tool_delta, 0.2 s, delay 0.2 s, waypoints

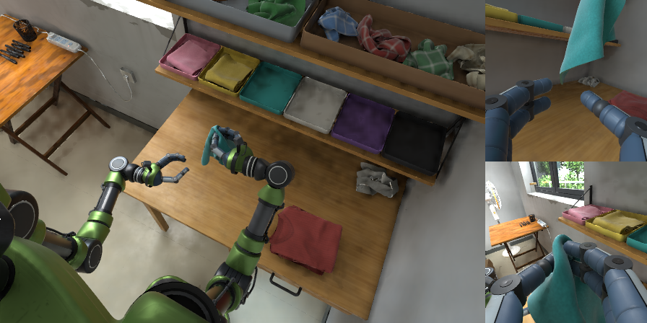R -58 791 556, -49 17 86, 87 0 50, 0, tips 0 -11 146, 12 6 147, -12 4 147. L -211 1016 576, 94 -7 34, 34 -1 -94, 32, tips 0 25 145, 12 -24 146, -12 -24 146. Base. Camera 2017, 1 86 50, 100 -1 0

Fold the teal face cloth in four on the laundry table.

R504505498505501498500t500521490i500485493m500486493 L493498515496506500499t500500500i500500500m500500500 B500500500
